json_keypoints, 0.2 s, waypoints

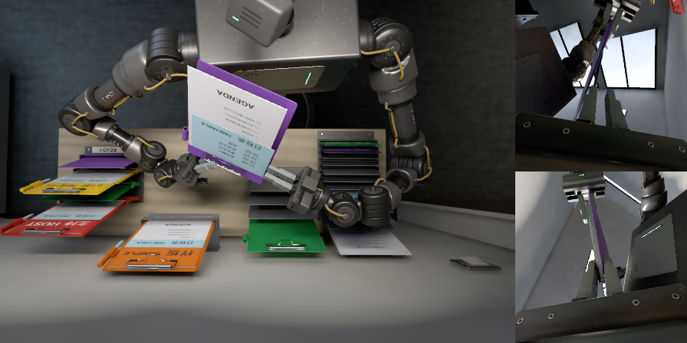R 325 -183 1191, -9 78 62, -73 38 -57, 12. L 367 -31 1266, -49 -87 7, 79 -41 46, 14. Base. Camera 391 -56 2106, -4 -1 -100, 6 100 -1
{"right": {"points": [334.9, -276.0, 1116.5, 336.2, -188.7, 1200.4, 313.1, -176.6, 1182.1]}, "left": {"points": [426.1, 73.4, 1257.3, 380.4, -37.7, 1273.9, 353.6, -23.8, 1258.3]}, "base": [0.0, 0.0, 0.000]}

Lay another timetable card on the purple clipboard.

{"right": {"points": [334.9, -275.5, 1116.4, 332.4, -186.6, 1197.5, 317.7, -178.8, 1186.0]}, "left": {"points": [423.5, 65.4, 1258.1, 377.1, -45.4, 1274.1, 350.4, -31.3, 1258.3]}}
